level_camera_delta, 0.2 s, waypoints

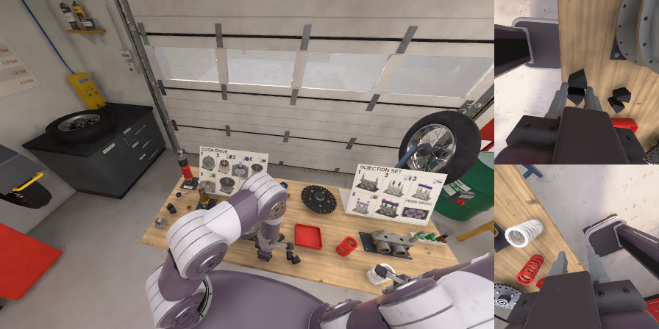R 463 700 79, -1 100 0, -49 0 -87, 40. L 79 804 257, 0 100 0, 33 -1 94, 34. Base. Camera 880, 0 69 72, 100 0 0

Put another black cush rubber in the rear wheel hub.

R501500500 L501499500500500501486 B500500500
